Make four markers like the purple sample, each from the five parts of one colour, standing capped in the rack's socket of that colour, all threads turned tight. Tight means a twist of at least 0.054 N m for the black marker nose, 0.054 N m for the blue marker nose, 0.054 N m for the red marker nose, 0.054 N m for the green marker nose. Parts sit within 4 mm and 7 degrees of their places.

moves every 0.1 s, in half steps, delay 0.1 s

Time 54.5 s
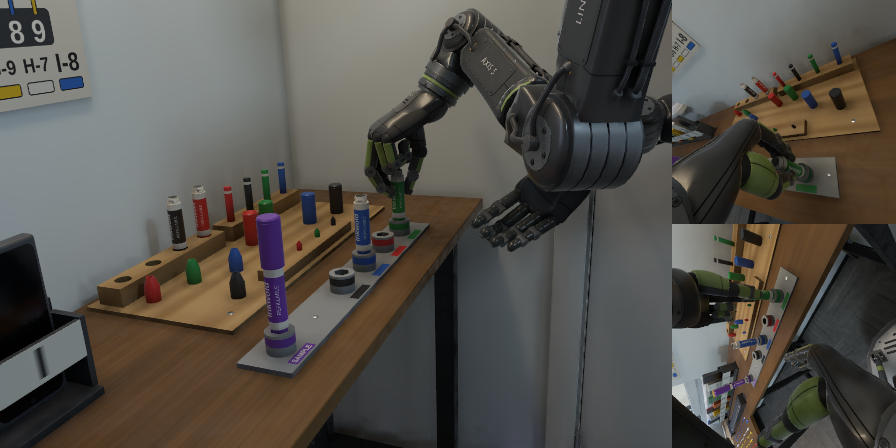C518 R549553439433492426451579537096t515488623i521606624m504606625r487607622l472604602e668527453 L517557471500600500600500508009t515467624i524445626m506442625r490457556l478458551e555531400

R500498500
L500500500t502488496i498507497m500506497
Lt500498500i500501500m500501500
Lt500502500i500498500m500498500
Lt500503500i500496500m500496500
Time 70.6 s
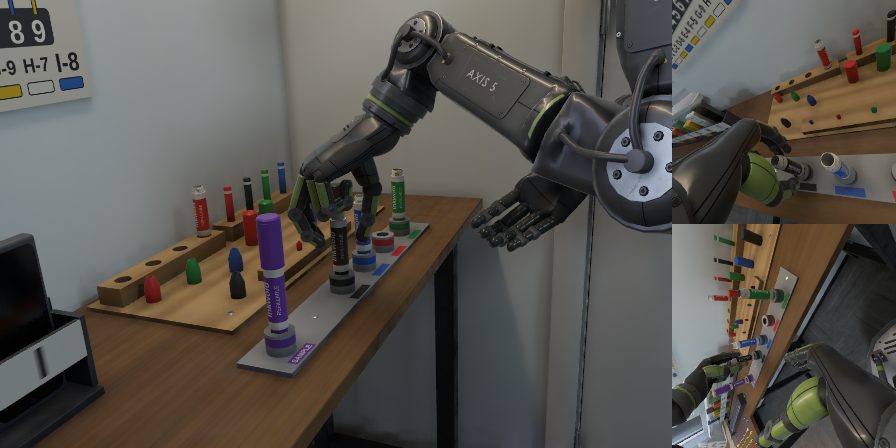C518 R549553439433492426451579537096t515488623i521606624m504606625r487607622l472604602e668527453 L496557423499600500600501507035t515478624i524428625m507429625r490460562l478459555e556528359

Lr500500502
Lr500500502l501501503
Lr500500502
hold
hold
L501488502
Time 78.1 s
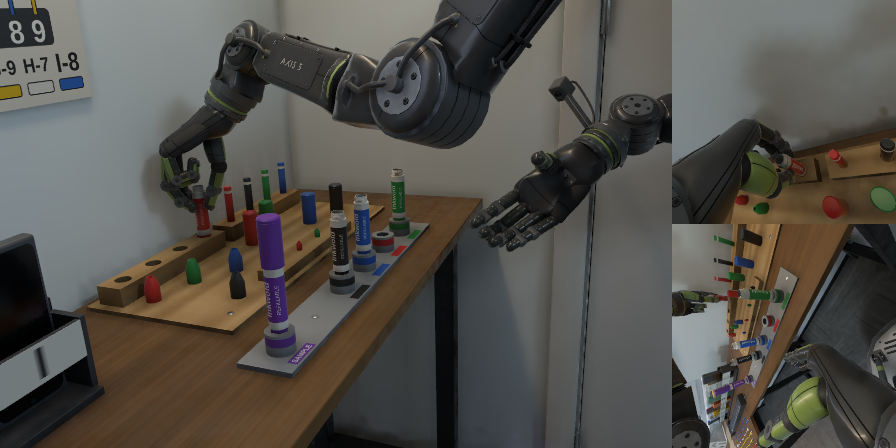C518 R548553439433492426451579537096t515488623i521606624m504606625r487607622l472604602e668527453 L447556464500600500600500492009t514465624i524439626m506444624r490460561l479461555e520517402

Li498511496l500499498
Lt502485495r500499497l500499498
L502494499
L504486498t503484495l500499499
L504478498r500499499l500499499
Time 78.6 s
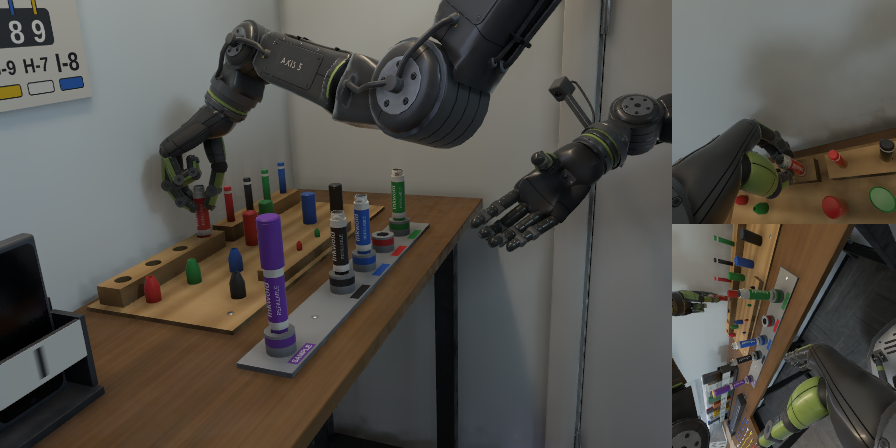C518 R548553439433492426451579537096t515488623i521606624m504606625r487607622l472604602e668527453 L447556464500600500600500492009t514465624i524439625m506444624r490459557l479459552e520517402

L502472499t503483494i498511496m500505498
L500468500i498512496r500499499
L500466500r499499499
L502464499t503482494
L504462498m500506497
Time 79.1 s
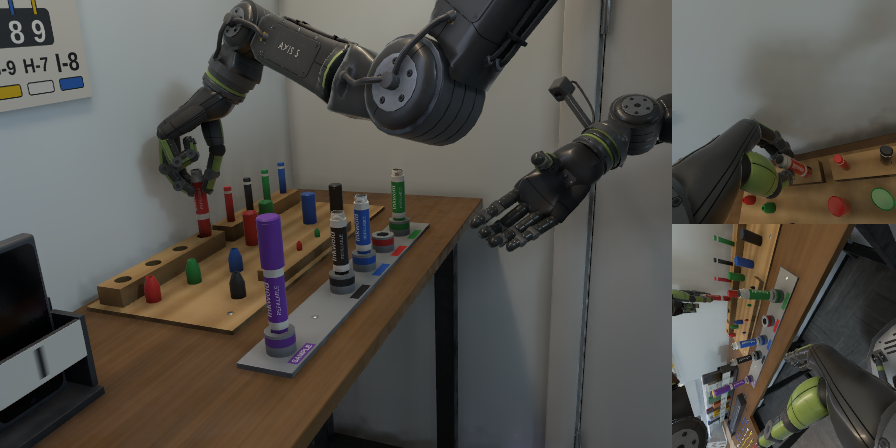C518 R548553439433492426451579537096t515488623i521606624m504606625r487607622l472604602e668527453 L447548464500600500600500492008t514465624i524439626m506444625r490458556l478458551e518516402

L516466497t503482493i497513495
L533476495
L547488493
L556492493500498500500
L562496493
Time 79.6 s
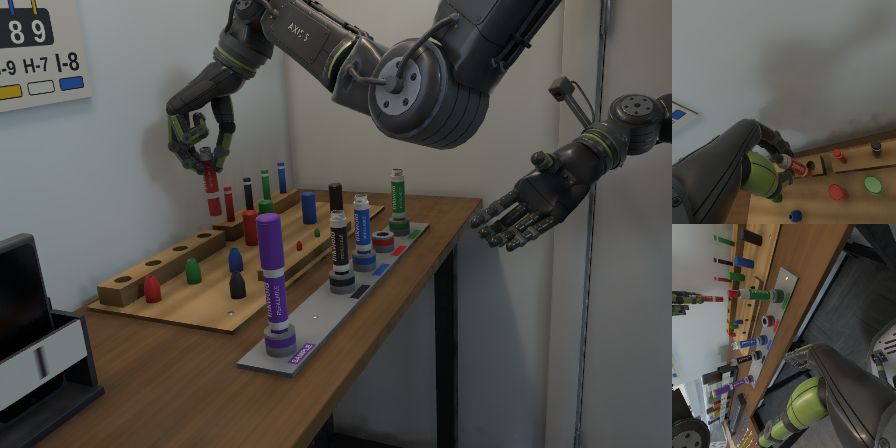C518 R548553439433492426451579537096t515488623i521606624m504606625r487607622l472604602e668527453 L453543463500600500600500492008t514465624i524439625m506444624r490458556l478458551e520518401

L567498493
L569498492
L570500491e531520480
L571500489500498500500e531518480
L574498490
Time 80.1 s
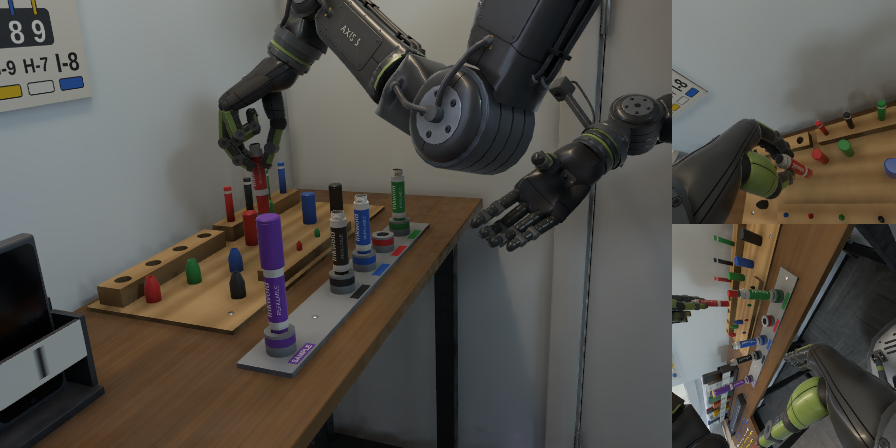C518 R548553439433492426451579537096t515488623i521606624m504606625r487607622l472604602e668527453 L471542460500600500600500493008t514465624i524439625m506445624r490458556l478458551e529524396

L572496490
L570496491
L569498492
L569498492500498500500
L566500491
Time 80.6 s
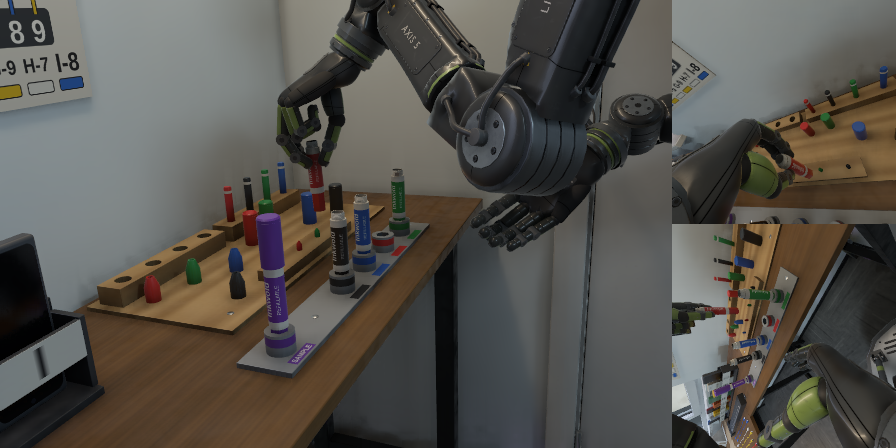C518 R549553439433492426451579537096t515488623i521606624m504606625r487607622l472604602e668527453 L490542458500600500600501494008t514465624i524439625m506445624r490458556l478458551e539529392

L561502491t504482494i497514495m499505498r500499500
L555510491
L545518493499498498500e523506483
L535524496
L528528494
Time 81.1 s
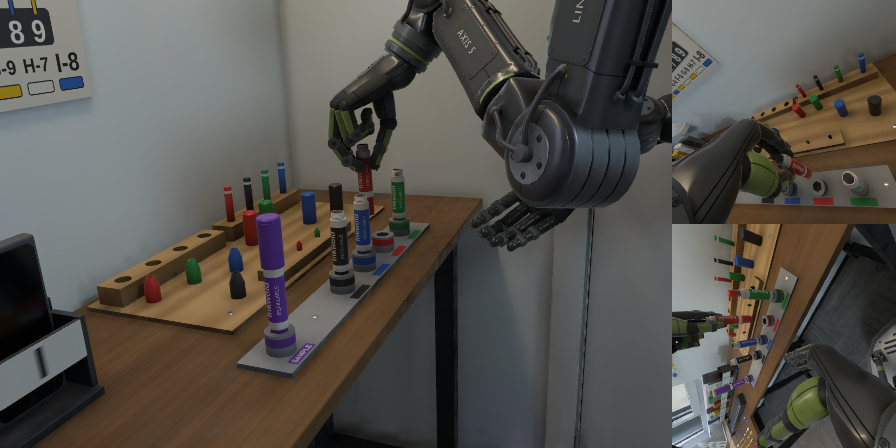C518 R549553439433492426451579537096t515488623i521606624m504606625r487607622l472604602e668527453 L506544455500600501600500496008t514465624i523439626m506445624r490457556l478458551e548531388

L518522497
L508510499
hold
hold
hold
hold
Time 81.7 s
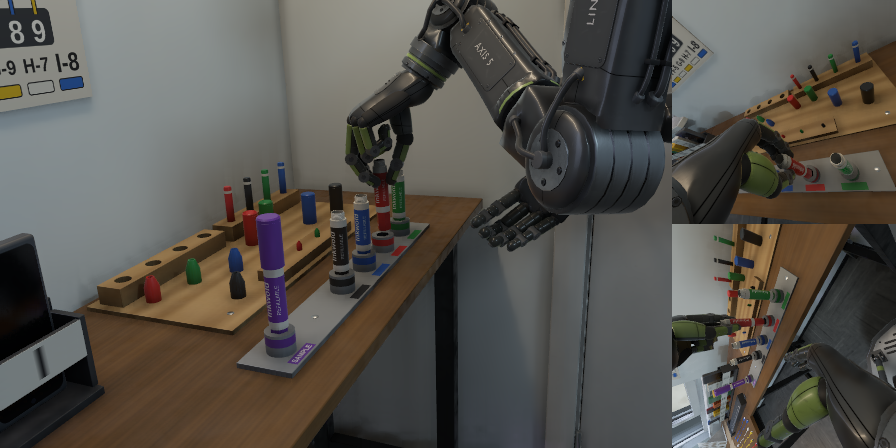C518 R549553439433492426451579537096t515488623i521606624m504606625r487607622l472604602e668527453 L510549454500600500600500496008t514465624i523439626m506445624r490457556l478458551e552532385

hold
hold
L498500501
Lm500503499
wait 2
L500498500501502502500
L501498497503508503500
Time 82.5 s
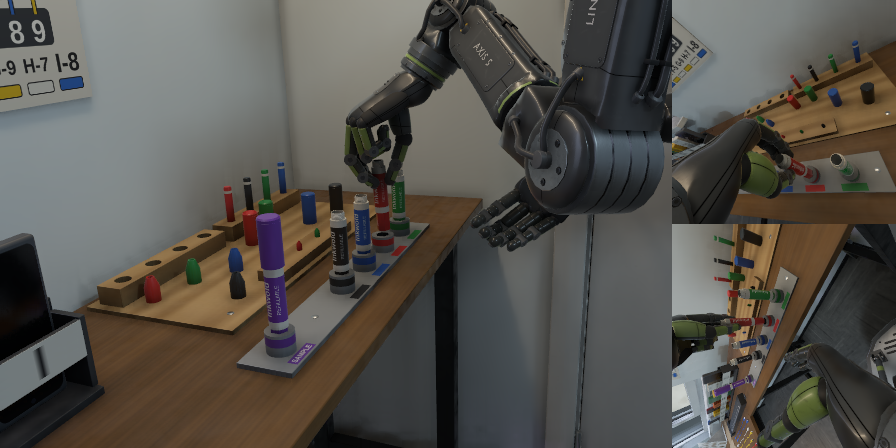C518 R549553439433492426451579537096t515488623i521606624m504606625r487607622l472604602e668527453 L510549455500600500600500496008t514465624i523439626m506445625r490457556l478458551e552532385

L500500496503512503500
L500502496503512503500
L499502498503508503500
L499506498503504501500
L502510499
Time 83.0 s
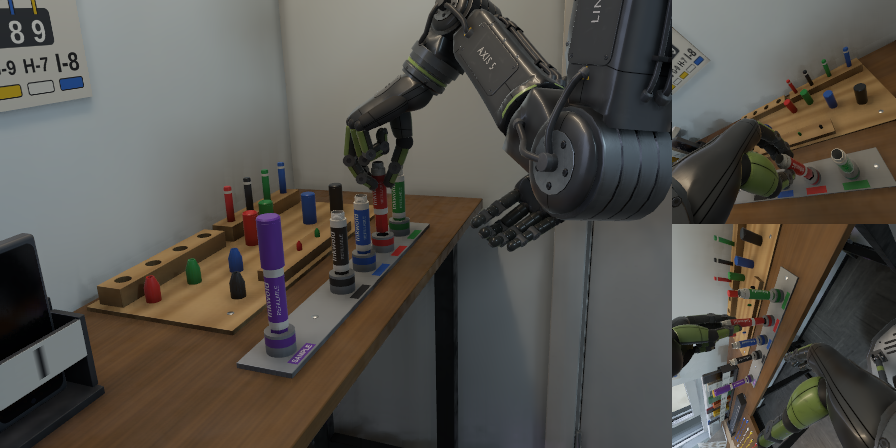C518 R549553439433492426451579537096t515488623i521606624m504606625r487607622l472604602e668527453 L510550454497600504599503487008t514465624i523439626m506445625r490457556l478458551e551531380

L502510499
L502510499t503483494i498515494
L502510499
L501510502
L501510502
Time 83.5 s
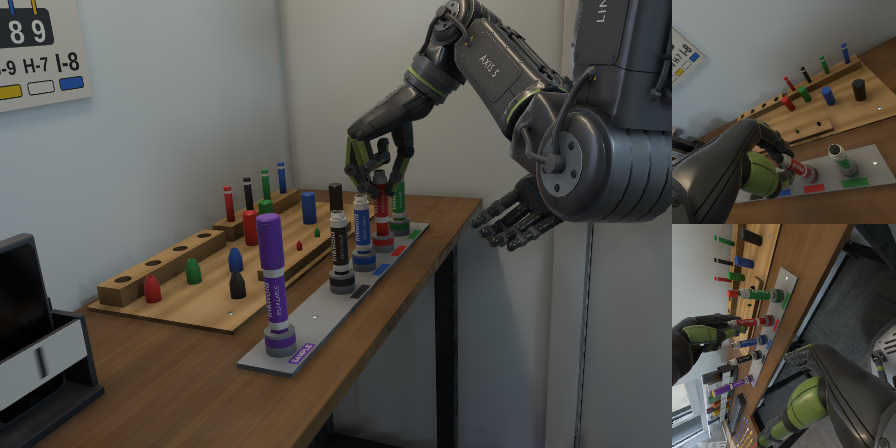C518 R549553439433492426451579537096t515488623i521606624m504606625r487607622l472604602e668527453 L510553454498600504599503487008t514465624i524440625m506445625r490457556l478458551e552531378

L500512500
L499512498
L499510498
L500510500
L500512500
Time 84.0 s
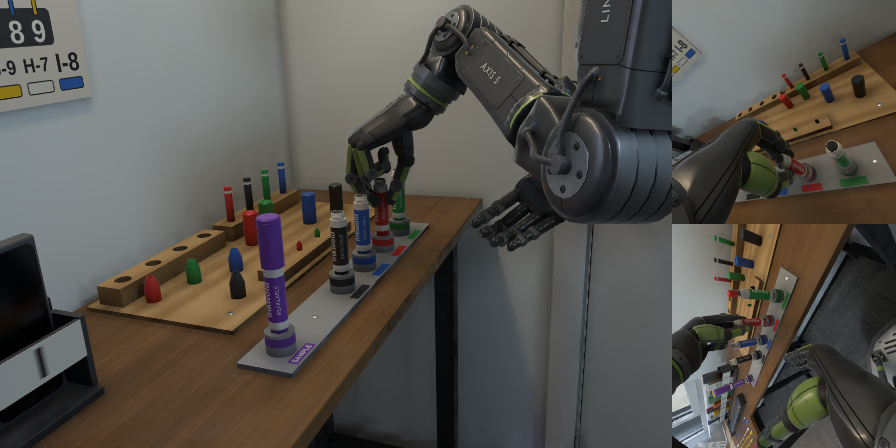C518 R549553439433492426451579537096t515488623i521606624m504606625r487607622l472604602e668527453 L510556454498600504599503487008t514465624i524440625m506445625r490457556l478458551e553531377

L500512500
L500498500
hold
hold
hold
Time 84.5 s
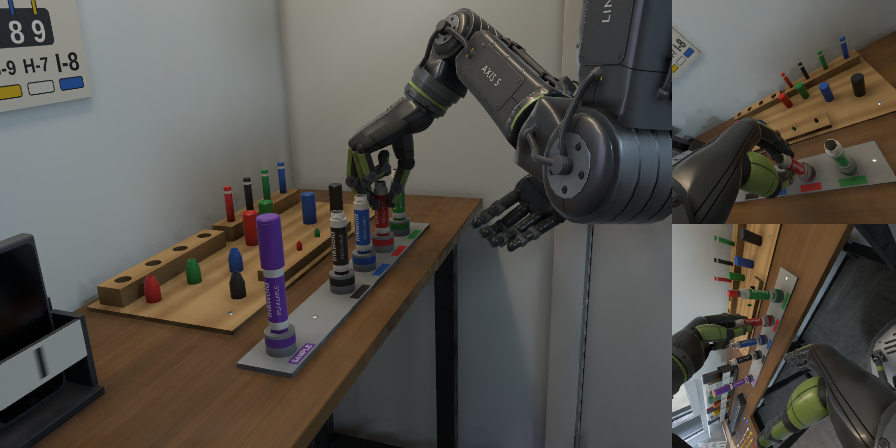C518 R549553439433492426451579537096t515488623i521606624m504606625r487607622l472604602e668527453 L510556454498600504599503487008t514465624i524440625m506445625r490457556l478458551e553531377

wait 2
Lt502485495i497513495m500502499
Lt501494498i499506498m500501499
Lt500501500i500499500m500499500
Lt500503500i500497500m500497500
Lt500504500i500495500m500495500
L500500500t501512500i500488500m500484500r500502503l500501503
Lt501510500i500491500m500486501r500501503
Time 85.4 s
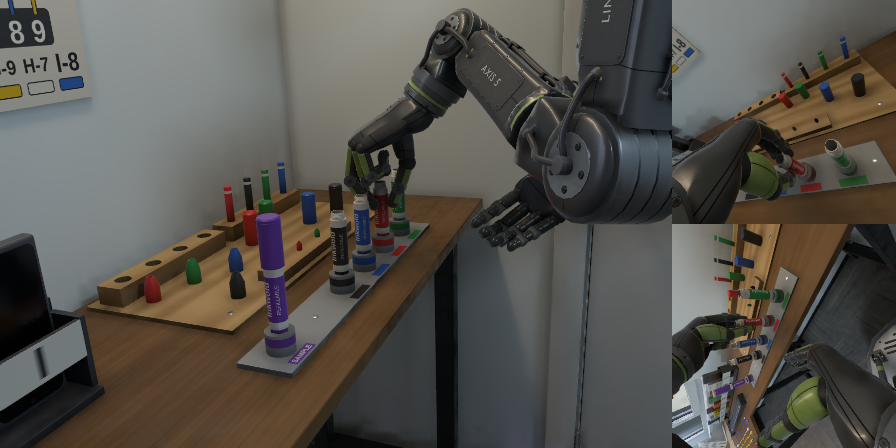C518 R549553439433492426451579537096t515488623i521606624m504606625r487607622l472604602e668527453 L510556454498600504599503487016t514469624i524435625m506441624r490457556l478458551e553531377

Li499495500r500502506l501502506
Lt500502500i499500500r500500504
Lm501500500r500500504l500500503
Lr500500502l500500502
Lr500500502l500500502
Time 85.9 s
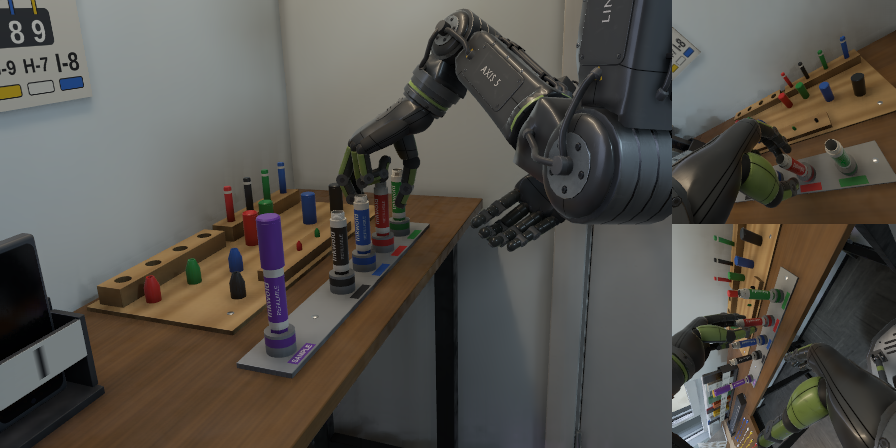C518 R549553439433492426451579537096t515488623i521606624m504606625r487607622l472604602e668527453 L510557454498600504599503487035t515478624i524428625m506429625r490459563l478460557e553531377

hold
Lr500500501
Lr500501501
L500498500
L500488500r500501501
L500478500e482498503
L501466502e477498508
L500458500e482498514
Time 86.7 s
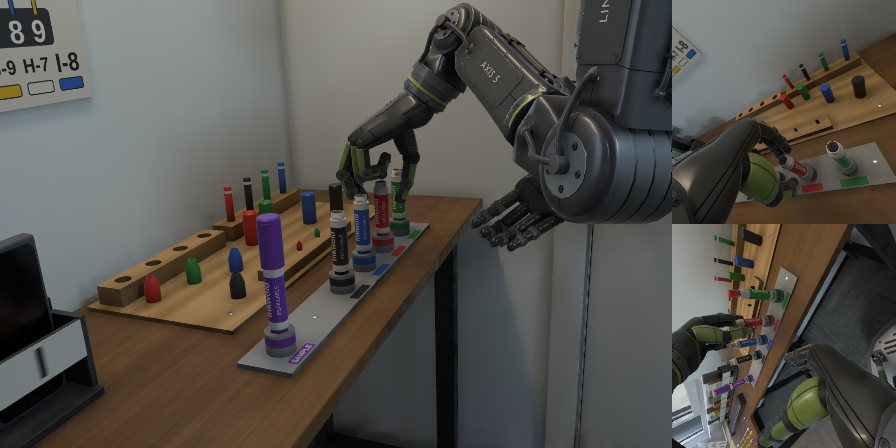C518 R549553439433492426451579537096t515488623i521606624m504606625r487607622l472604602e668527453 L510554454498600504599503487035t515478624i524428625m507429625r490460566l478460559e551531377

L500460500e478496514
L501462502e476496515
L492466506
L481470511497500499500
L468480516
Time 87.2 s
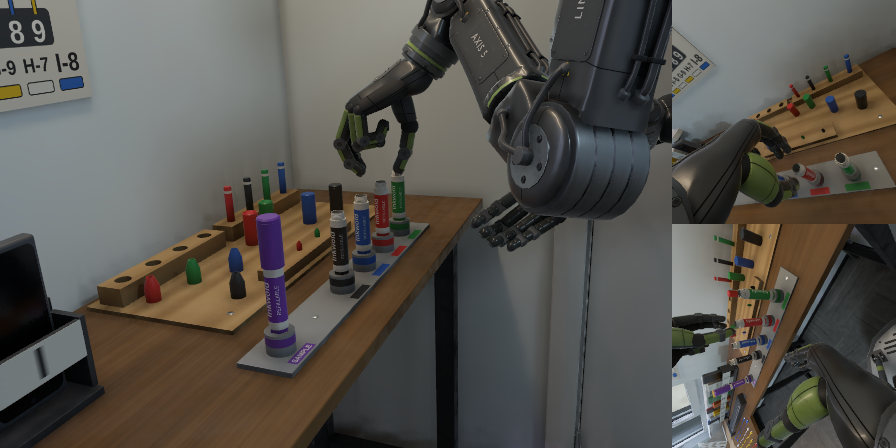C518 R549553439433492426451579537096t515488623i521606624m504606625r487607622l472604602e668527453 L509544454497600504599503487035t515478624i524428625m507429625r490460566l478460559e546531381

L455494522
L450500526
L447498528500498500500
L446498526
L443500525500500500500
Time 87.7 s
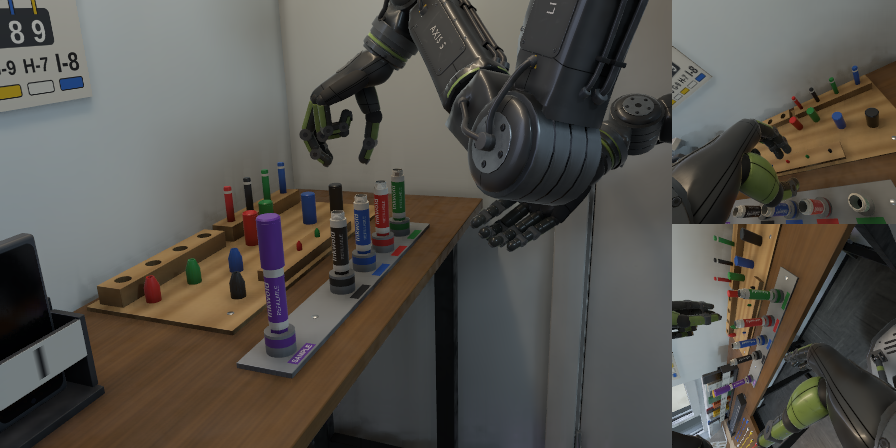C518 R549553439433492427451579537096t515488623i521606624m504606625r487607622l472604602e668527453 L496542461498600503599502488035t515478624i524428625m507429625r490460566l478460559e538528391

L441500525500500500500
L439502526e464482527
L440502528498500501500e464480527
L440502528
L443500529500498500500
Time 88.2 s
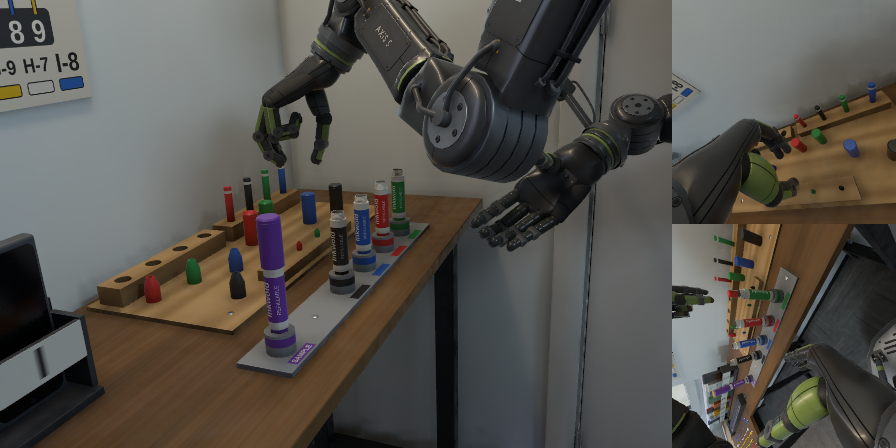C518 R548553439433492427451579537096t515488623i521606624m504606625r487607622l472604602e668527453 L481543467499600501599501488035t515478624i524428625m507429625r490460566l478460559e530524397

L445498528
L444498527500500500500
L444500527
L449500524500500500500
L453498523
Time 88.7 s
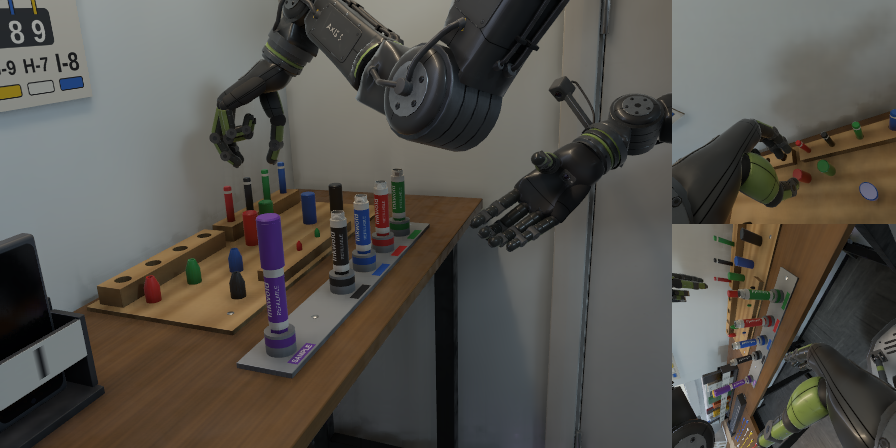C518 R548553439433492427451579537096t515488623i521606624m504606625r487607622l472604602e668527453 L465544475500600501599500488035t515478624i524428625m507429625r490460566l478460559e523518406

L460508519e472474516
L471520513e471478504
L481526506498498501500e483488501
L493528503e496496502
L498518501
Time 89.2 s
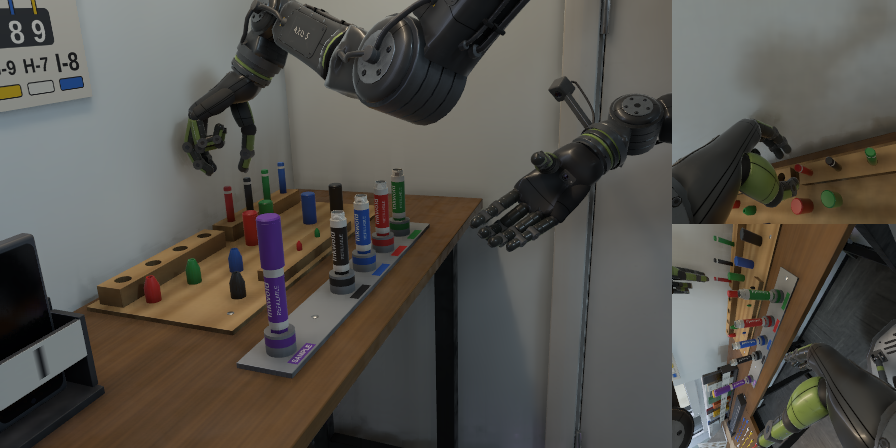C518 R548553439433493426451579537096t515488623i521606624m504606625r487607622l472604602e668527453 L454549480500600499599500489035t515478624i524428625m507429625r490460566l478460559e516512411

hold
hold
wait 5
L504496500
hold
hold
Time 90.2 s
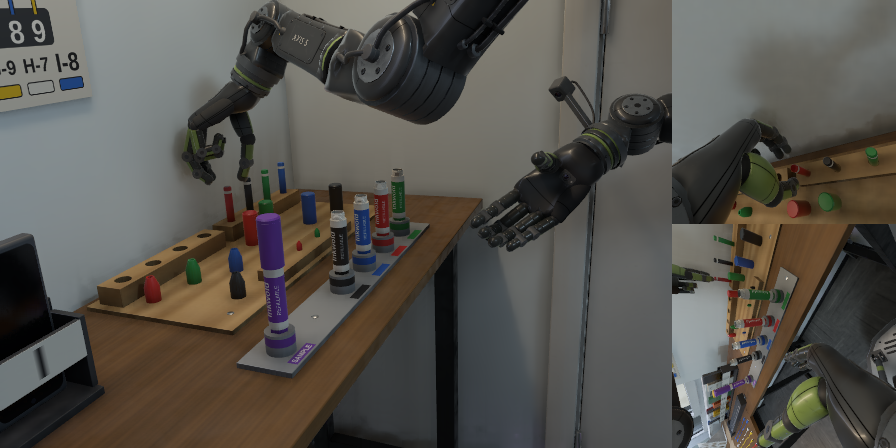C518 R548553439433492426451579537096t515488623i521606624m504606625r487607622l472604602e668527453 L454550480500600500599500489035t515478624i524428625m507429625r490460566l478460559e516512411

L502498499
Lt500497500i500504500m500504500
L502502499i500502500m500502500
L504506498t500498500i500502500m500502500
L504510498t501496499i500503499m500503499
L503512497t500499500i500502500m500501500
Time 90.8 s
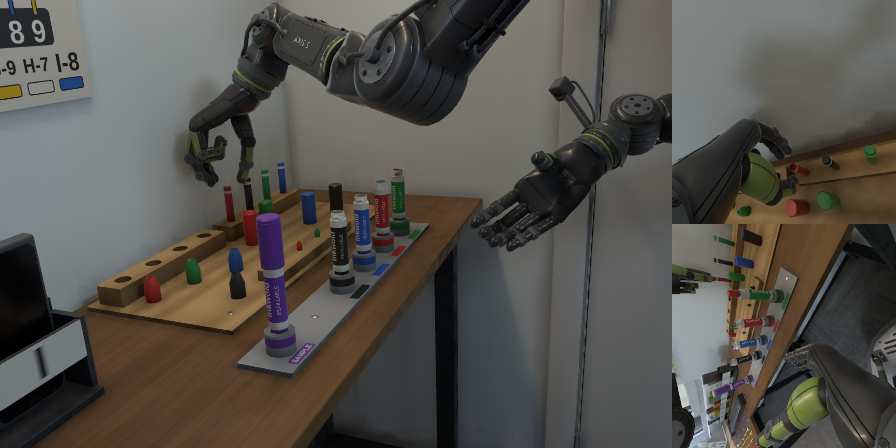C518 R548553439433492426451579537096t515488623i521606624m504606625r487607622l472604602e668527453 L455552480500600500599500489029t515475624i524431625m507431625r490460566l478460559e516512410

L501514497t500496499i500502499m500502499
L502514499503502501500t501490498i499505499m499505498r500500497l500500498
L502512499t500501500i500499500m499500500r500499500l500501500
L502508499t500497500i500502500m500502500r500500499l501500500
L502502499t499505502i501497501m500497502r500500502l501500501
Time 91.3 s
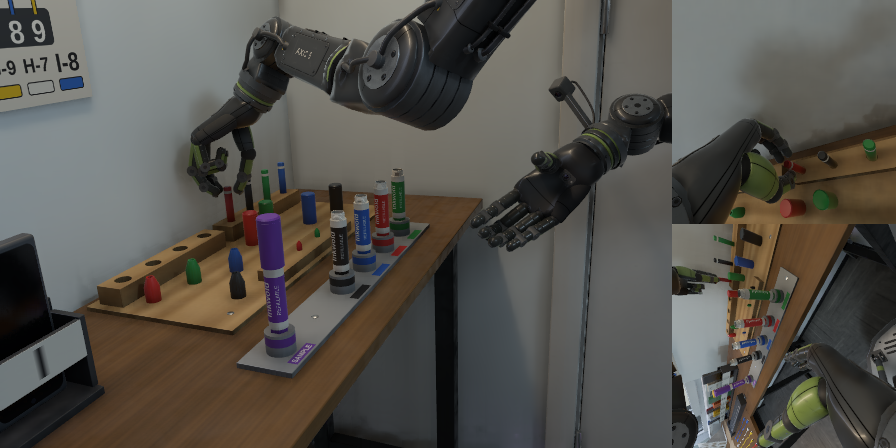C518 R548553439433492426451579537096t515488623i521606624m504606625r487607622l472604602e668527453 L454556480500600501599500488021t515471623i523434625m506435624r490459565l479461559e517514409

Lt500503501
Ll500500501
hold
Lt500496500i500503500m500504500
Lt500495500i500505500m500506500
Lt500495500
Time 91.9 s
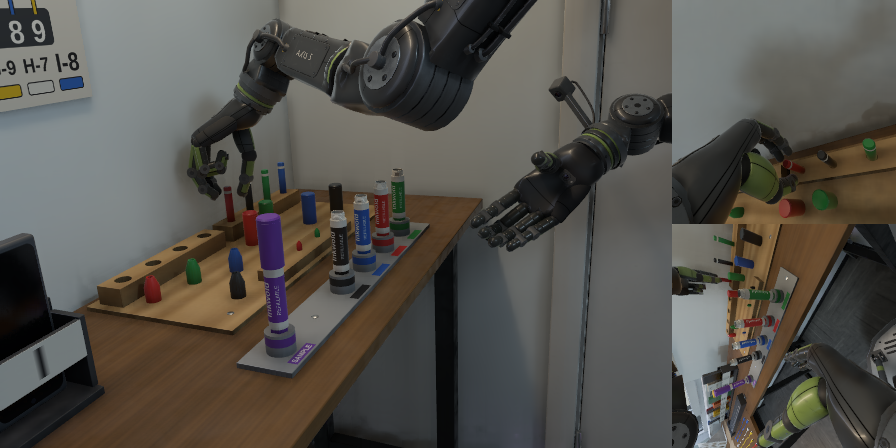C518 R548553439433492426451579537096t515488623i521606624m504606625r487607622l472604602e668527453 L455556480500600501599500488024t515473624i524433625m506434626r490460566l479461560e518514409

Lt500496500i500505500m500506499
Lt500496500i500505500m500506499
Lt500496500i500505500m500505500
Lt500496500i500505500m500504500
Lt500496500i500505500m500504500
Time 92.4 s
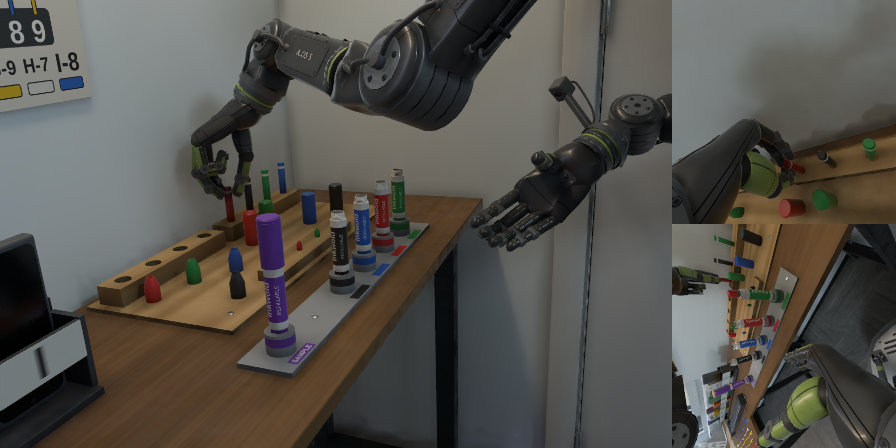C518 R548553439433492426451579537096t515488623i521606624m504606625r487607622l472604602e668527453 L455556480500600501599500488008t515466624i524441625m506443625r490460566l479461560e518514409

Lt500501500i500501500m500505500
Lt500497499i499502499m500501499
Lt501492497i499504498m500501498r500500498l500500498
L502498499t501489496m500501498r500500497
Lt501490497l501500497
